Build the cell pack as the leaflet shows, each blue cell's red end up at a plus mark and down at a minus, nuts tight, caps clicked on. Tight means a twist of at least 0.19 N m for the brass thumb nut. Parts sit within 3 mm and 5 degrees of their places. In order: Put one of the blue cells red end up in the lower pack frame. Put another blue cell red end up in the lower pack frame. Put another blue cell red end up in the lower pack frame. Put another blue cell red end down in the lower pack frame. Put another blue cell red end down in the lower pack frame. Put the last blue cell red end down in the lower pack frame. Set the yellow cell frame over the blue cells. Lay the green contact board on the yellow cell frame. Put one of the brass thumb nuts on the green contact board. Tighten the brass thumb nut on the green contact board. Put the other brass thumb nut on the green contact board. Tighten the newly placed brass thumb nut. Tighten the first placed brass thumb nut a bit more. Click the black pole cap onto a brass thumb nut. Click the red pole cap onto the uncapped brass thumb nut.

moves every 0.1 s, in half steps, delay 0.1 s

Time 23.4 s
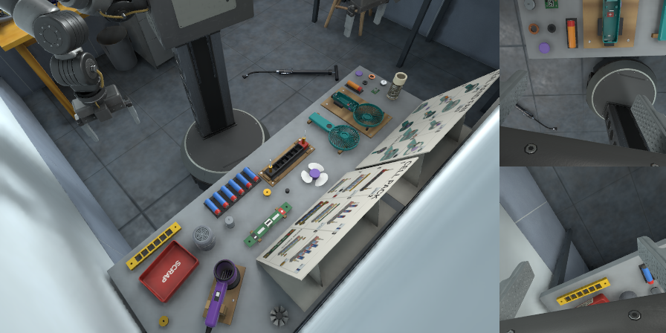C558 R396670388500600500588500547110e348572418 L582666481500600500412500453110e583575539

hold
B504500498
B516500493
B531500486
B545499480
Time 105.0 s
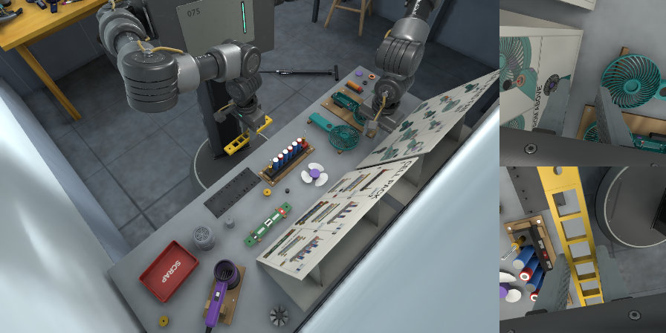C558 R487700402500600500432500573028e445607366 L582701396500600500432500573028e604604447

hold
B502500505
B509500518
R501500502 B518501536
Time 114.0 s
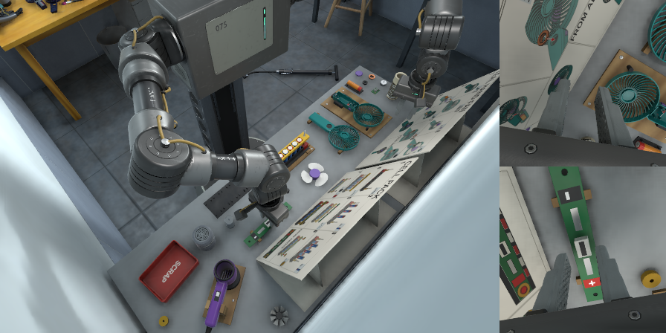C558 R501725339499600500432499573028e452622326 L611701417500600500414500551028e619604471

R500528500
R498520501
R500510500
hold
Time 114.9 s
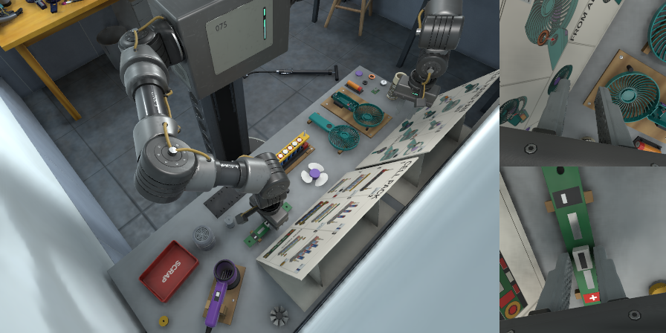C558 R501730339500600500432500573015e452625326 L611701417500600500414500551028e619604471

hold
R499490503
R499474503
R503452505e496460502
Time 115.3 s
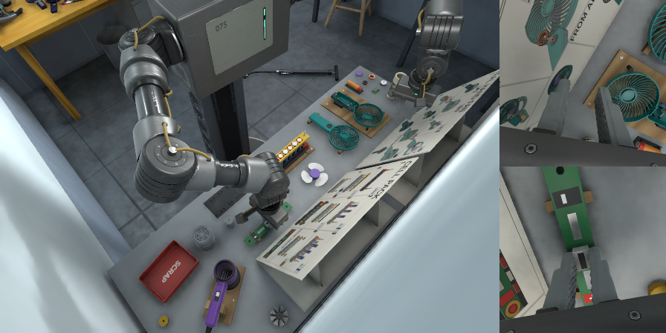C558 R501728339500600500432500573015e452624326 L611701416500600500414500551028e619604471

R510432515e500446504
R523426537e517446512
R537436564e539456519
R548450581e558466527
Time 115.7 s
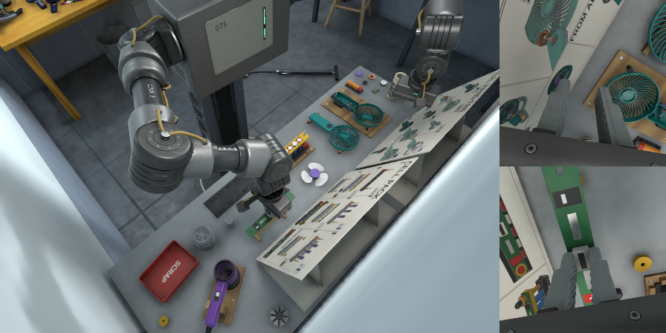C558 R505715346500600500432500573015e455614328 L611701417500600500414500551028e619604471

R554456589e568472533
R556460593e574474539
R557460595e573474542
R557460595e574474548
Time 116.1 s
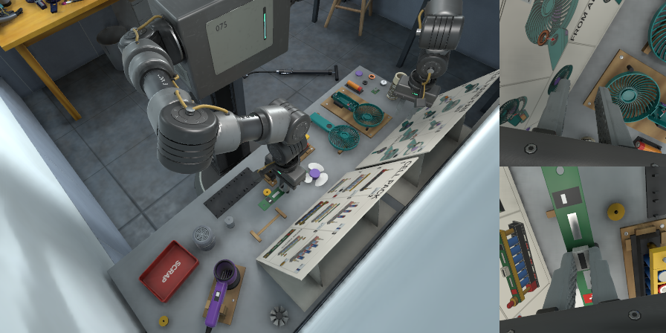C558 R516706363500600500432500573015e469609336 L611701417500600500414500551028e619604471

R554460594e571474552
R551466588e567478553
R548474581e562486552
R536490562e547496539
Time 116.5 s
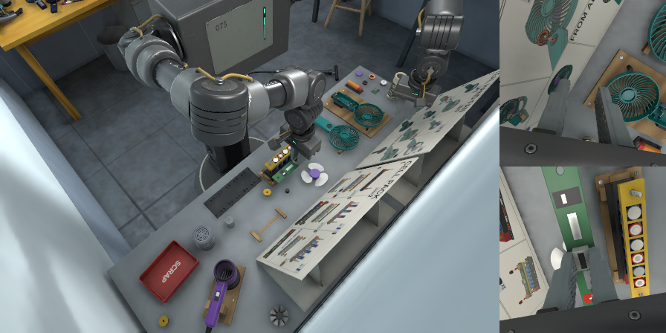C558 R526700381499600500432500573015e483604346 L611701417500600500414500551028e619604471

R521504537e530508523
R509510513e513508509
R502508504e503504501
hold
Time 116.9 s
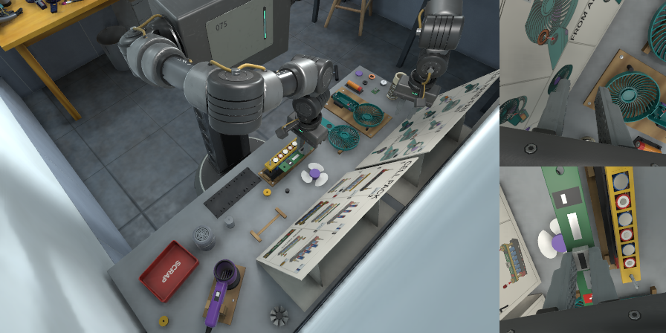C558 R529701386500600500432500573015e487605350 L611701416500600500414500551028e619604471

hold
hold
R485502514
R471506531
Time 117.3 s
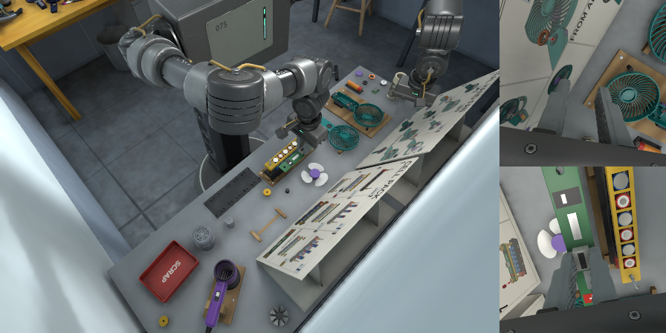C558 R528701387500600500432500573015e487605350 L611701417500600500414500551028e619604471

R455508548
R450510552
R462514540
R478518522
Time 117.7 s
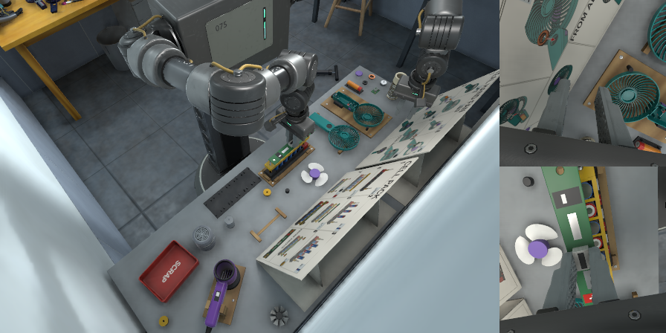C558 R520703396500600500432500573015e489607350 L611701417500600500414500551028e619604471

R491522509
R499522503
R500520500
R500514500
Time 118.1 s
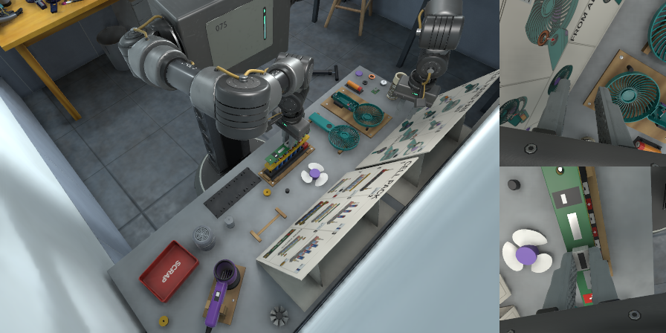C558 R519707397499600500432499573015e490611351 L611701416500600500414500551028e619604471

R500508500
hold
hold
R498500501
hold
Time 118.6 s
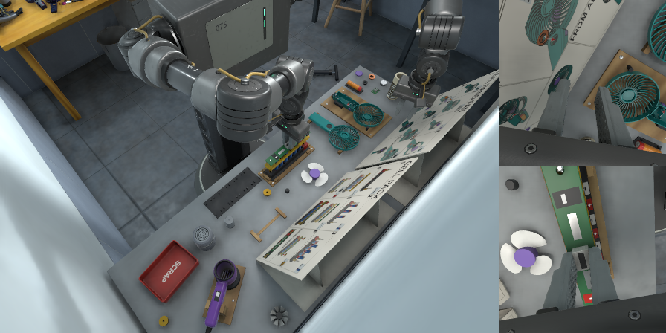C558 R519708397500600500432500573015e490612351 L611701417500600500414500551028e619604471

R500506500
R500514500
R500522500
R500524500
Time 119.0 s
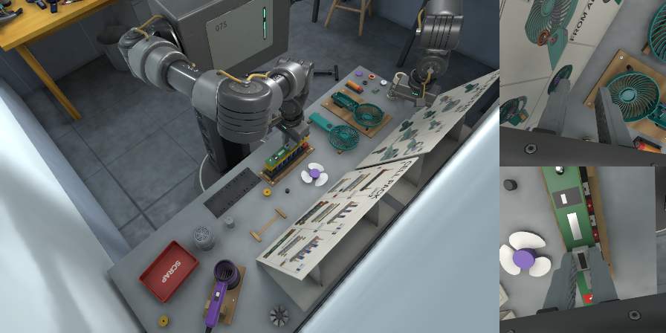C558 R519711397499600500432500573015e491614350 L611701417500600500414500551028e619604471

R500520500
hold
hold
hold
R500502500500500500514
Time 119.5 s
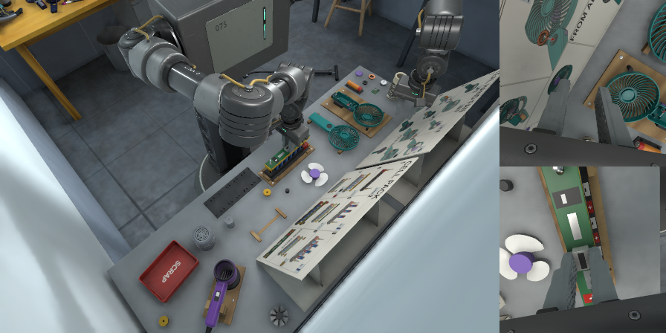C558 R519713397500600500432500573015e491616350 L611701417500600500414500551028e619604471

R500502500500500500513
hold
hold
R498492501e498484501
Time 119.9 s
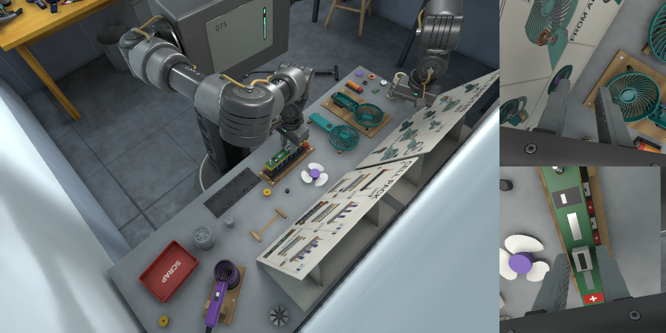C558 R519713397500600500432500573029e491616351 L611701417500600500414500551028e619604471

R498476501e496474502
R500464500e494468501
R500464500e493472499
R498468496500498500508e490472498
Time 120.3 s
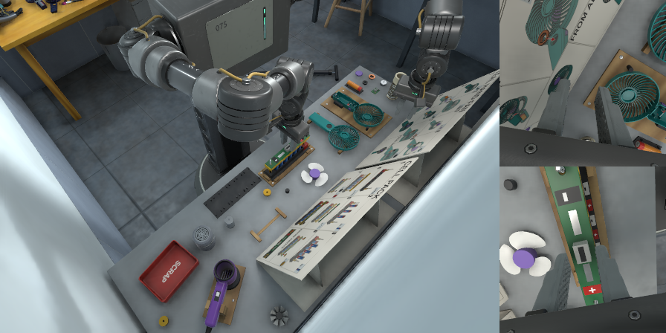C558 R519708397500600500432500573028e490611351 L611701417500600500414500551028e619604471

R494470492
R483472475500492500500
R465476448500484500500
R448484423500474500500
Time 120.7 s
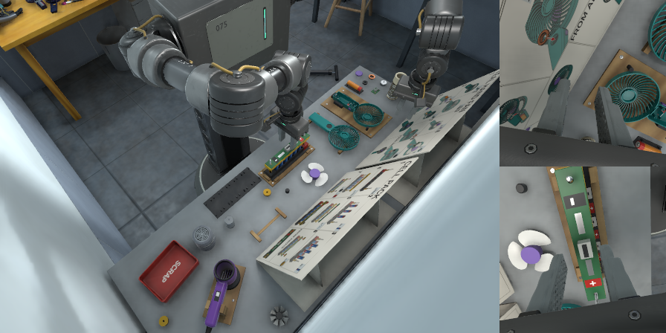C558 R516702392500600500428500569036e485606347 L612701417500600500414500551028e619604471

R438494408501470502500
R434500401501468502500
R433502399500468500500e392496441
R433502399500468500500e389496449
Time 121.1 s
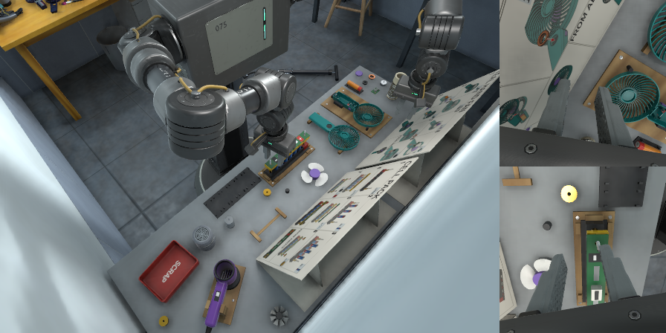C558 R503701373500600500415500552036e465605335 L611701416500600500414500551028e619604471

R432502400500468500500e389498458
R430504401500468500500
R428508402500468500500
R428512406500470500500
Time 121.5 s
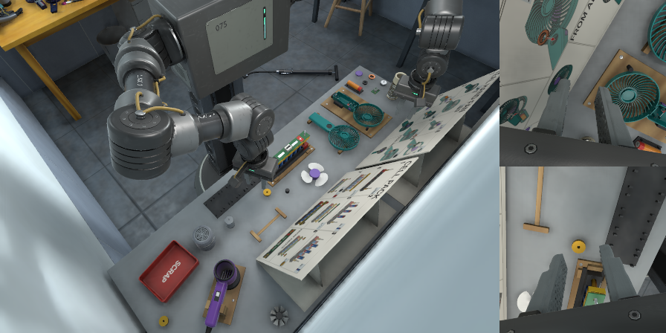C558 R490702354500600501405500533036e442606327 L611701417500600500414500551028e619604471

R426514407498472501500
R424516408498474501500e401514490
R424518408498474501500e406512496
R424518408500474500500e411512500
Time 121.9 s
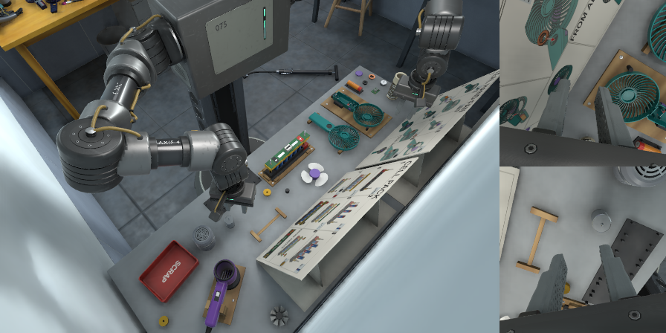C558 R475706336499600500401499515036e422609324 L611701417500600500414500551028e619604471

R423520409500474500500e417516504
R424518408500474500500e425514507
R425518410498472501500
R428518406497470499500
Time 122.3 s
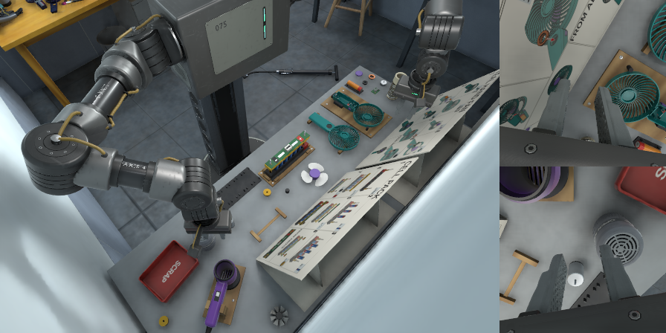C558 R460709318499600501400499497036e407612325 L611701417500600500414500551028e619604471

R430520405497468499500e447532506
R432522405500464500500e466528504
R434522401500462500500e480528501
R438522399498460501500e495526498
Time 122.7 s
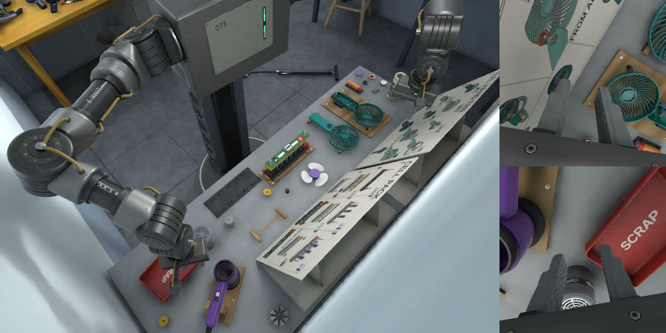C558 R446714299500600501404500473036e399617326 L611701417500600500414500551028e619604471

R439522401498460501500e504528496
R439522401498460501500e514532493
R440520403497460499500e525536492
R446520415497466499500e531532491
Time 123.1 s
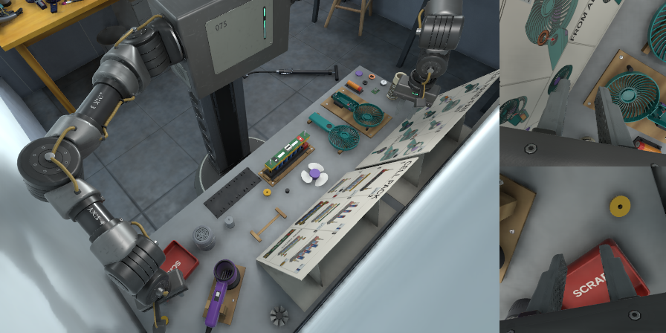C558 R433718280500600500414500449036e402623325 L611701417500600500414500551028e619604471

R461514437498474501500e536522491
R481508463498484501500e529514495
R495504485
R500498496
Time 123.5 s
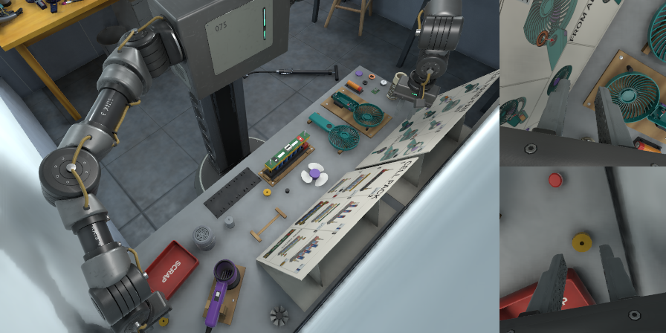C558 R428720270499600500421500438036e407627324 L611701416500600500414500551028e619604471

R500500500500500500500
hold
hold
R502520504
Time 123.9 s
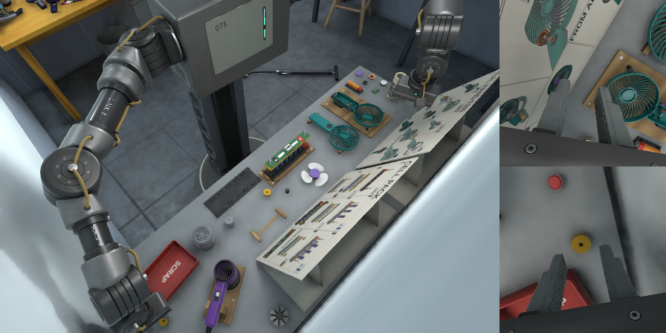C558 R428720270500600500421500438036e407627324 L611701416500600500414500551028e619604471

R501536506
R499550507
R500548504
R499540503
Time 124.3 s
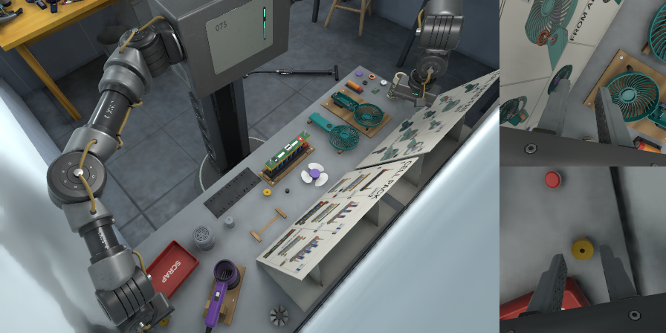C558 R428728271499600500421500438036e408632324 L611701417500600500414500551028e619604471

R501526502
R501512502
R501506502
hold
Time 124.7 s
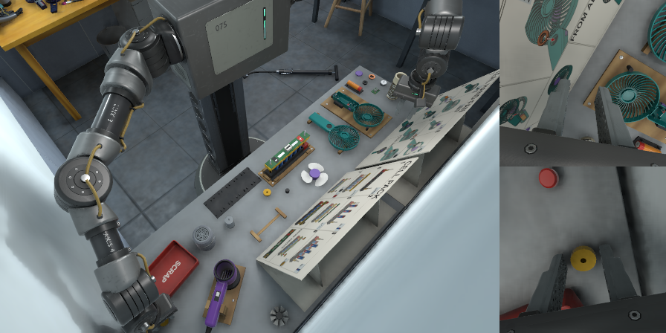C558 R428732272499600500421499438036e409634324 L611701417500600500414500551028e619604471

hold
hold
R500498500500500500464
hold
hold
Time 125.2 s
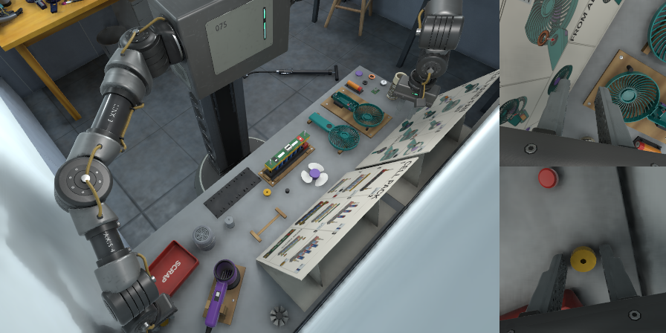C558 R428732272499600500421500438025e409634324 L611701417500600500414500551028e619604471

hold
R500490500
R500472500
R504450507500494500500
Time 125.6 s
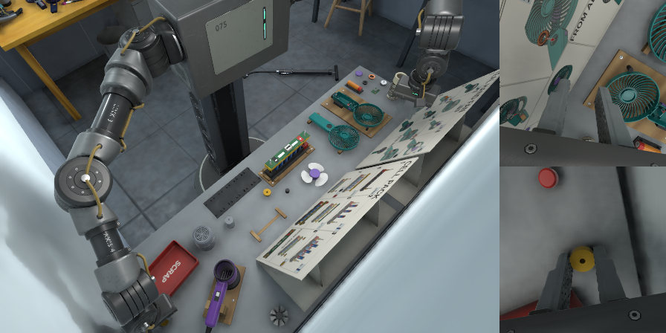C558 R428731272499600500421500438024e408633324 L611701416500600500414500551028e619604471

R512434519500484500500
R527434540500466500500
R544452565502446499500
R556470584502430499500
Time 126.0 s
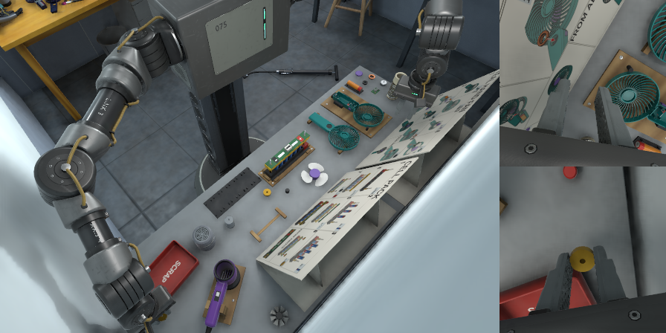C558 R431719277500600499432499427024e401624325 L611701417500600500414500551028e619604471

R559480591502424499500
R562480592500422500500
R563482594500420500500e505472502
R564482595503420501500
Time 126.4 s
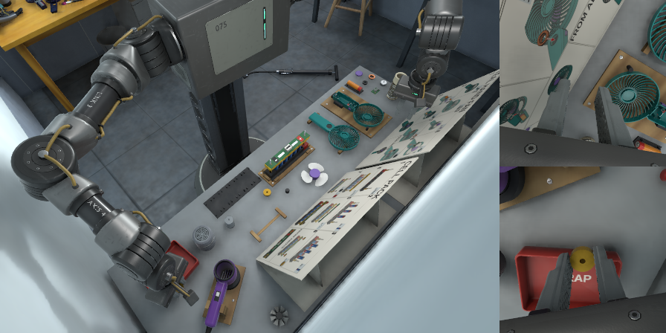C558 R443715294500600499477499403024e398619327 L611701416500600500414500551028e619604471

R564482595503420501500
R565480593502422499500
R563482594502422499500
R565482593502420499500
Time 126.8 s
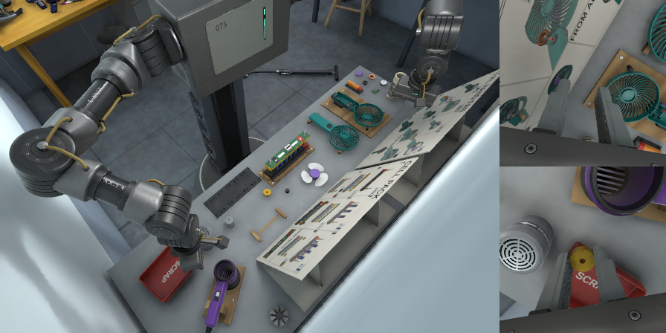C558 R456711312500600499530499405024e404614326 L611701417500600500414500551028e619604471

R564482595503420501500e559474493
R563482594501422502500e566472493
R563480594500422500500e577474497
R565482593502422499500e580474500
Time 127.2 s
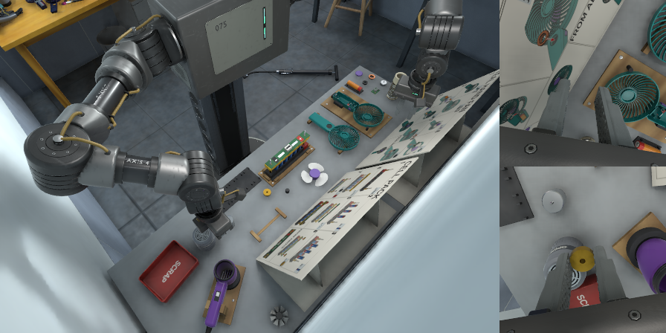C558 R468708331500600499575500434024e417610325 L611701417500600500414500551028e619604471

R565480593502420499500e589476504
R562482592501422502500e595480506
R563482594501422502500e603478513
R563482594503422501500
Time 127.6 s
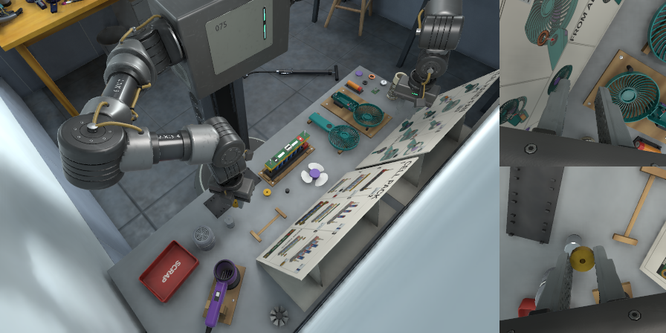C558 R481704349500600499598500482024e436605326 L611701416500600500414500551028e619604471

R563480594502420499500
R563480594502420499500
R562482592500422500500
R559486589500426500500e601480545
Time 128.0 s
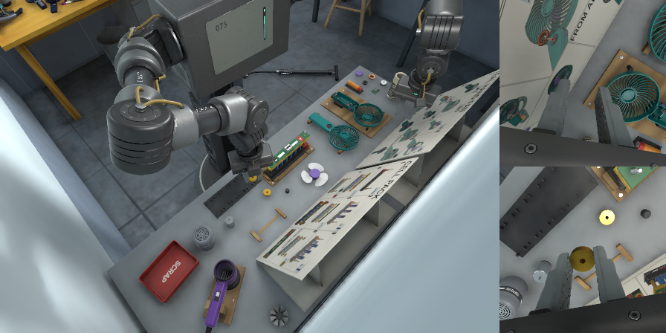C558 R493700367500600500593500536024e457601332 L611701417500600500414500551028e619604471

R555492582500432500500e594486549
R541502564502448499500e571498538
R526512538502466499500
R510514515
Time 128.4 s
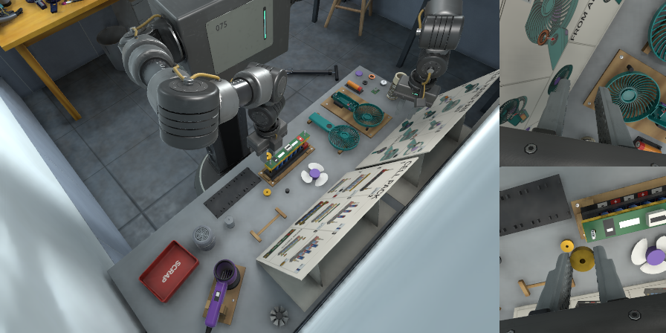C558 R503699382500600500570500571024e472600340 L612701417500600500414500551028e619604471

R502510504500496500500
R500502500
hold
hold
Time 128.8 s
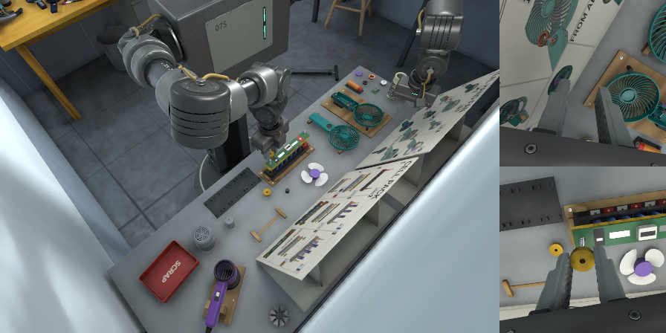C558 R504701383500600500568500574024e473601340 L611701416500600500414500551028e619604471

R499508498
R498516496
R499522498
R500522500
